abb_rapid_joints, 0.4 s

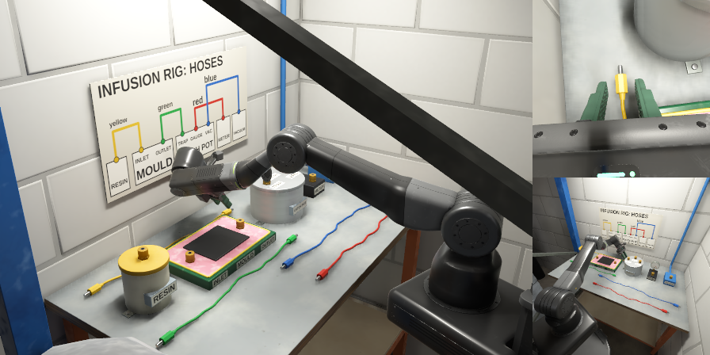R joints -28 83 24 -36 84 -70, 796 183 53, 16 -58 -80, -96 -26 0, 35. Torso joints 483. Base. Camera -465 939 782, 74 -54 -40, -60 -80 -1
MoveAbsJ [-28.0,82.7,24.0,-36.3,83.9,-69.8], vmax, fine, tool0;
g_MoveTo 35.0;
Set_torso [483.1];
Set_base [0.0,0.0,0.0];

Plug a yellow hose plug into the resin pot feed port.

MoveAbsJ [-27.6,83.8,23.6,-36.3,83.3,-69.7], vmax, fine, tool0;
Set_base [-0.1,0.0,0.0];
